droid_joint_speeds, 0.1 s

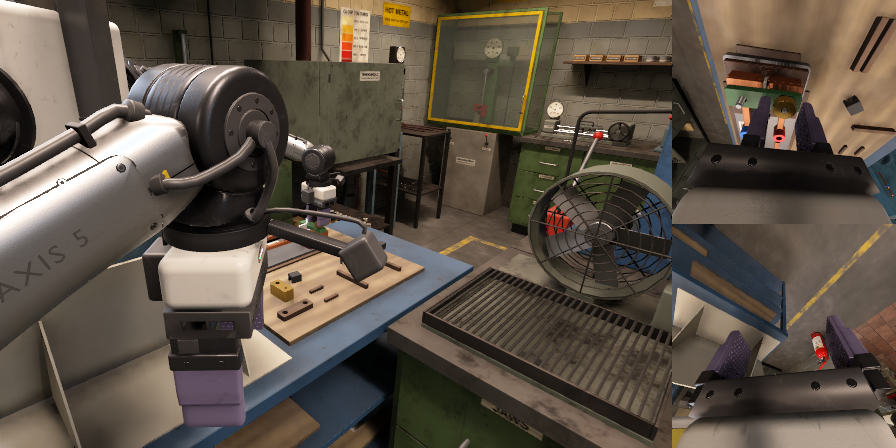R joints 37 72 -25 135 89 -110 54, 347 -357 299, 0 0 -100, 0 -100 0, 94. L joints 43 76 -64 103 74 -73 -114, 422 476 94, 0 0 -100, 63 -78 0, 33. Torso joints 429. Base. Camera 411 -615 510, 5 93 -37, 100 -5 3

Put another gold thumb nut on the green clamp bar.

[0.00, 0.00, 0.00, -0.01, 0.00, 0.00, -0.01, 0.00, 0.07, 0.04, 0.07, 0.10, 0.06, -0.14, 0.13, 0.59, 0.000, 0.000, 0.000, 0.00]
